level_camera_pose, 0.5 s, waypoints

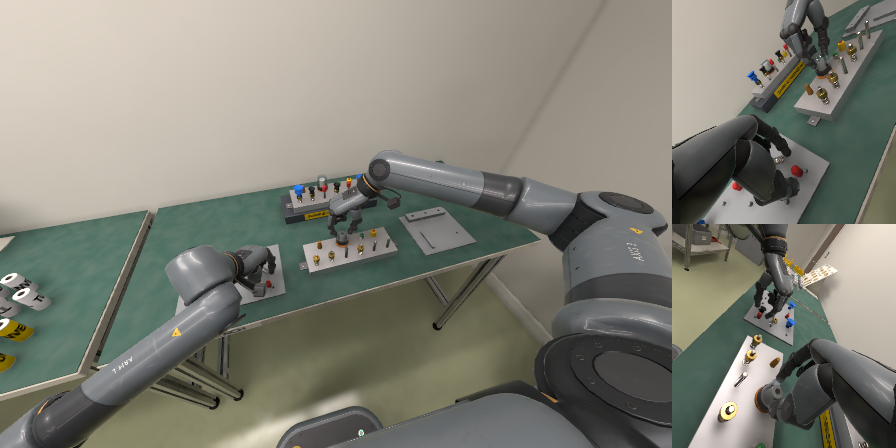R 18 461 438, -2 100 -1, -100 -2 -5, 15, tips 17 24 123, 25 67 125, 6 45 63, -14 43 56. L -179 492 303, 1 100 4, -15 4 -99, 17, tips 17 -23 124, 26 -70 125, 6 -43 75, -13 -40 66. Base. Head -14 45. Camera 534, 0 71 71, 100 0 0
R505615360498600499400498495015t500500500i500500500m500500500r500500500 L455623326501600504485504401017t500500500i500500500m500500500r500500500 B500500500 E500500

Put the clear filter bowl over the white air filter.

R506615360498600502432497573001t502512497i499485496 Li500500499
